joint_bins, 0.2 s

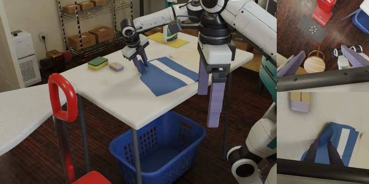R joints 84 14 -115 20 -86 91 -125, 585 -389 27, -23 -35 -91, -71 -58 40, 33. L joints 100 62 -72 102 -79 115 -137, 419 336 282, 0 0 -100, 0 -100 0, 128. Torso joints 329. Camera 561 944 687, 3 -86 -51, -100 -2 -3

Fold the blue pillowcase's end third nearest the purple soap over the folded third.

128 130 128 133 127 127 131 65 128 128 128 128 128 128 128 255 128
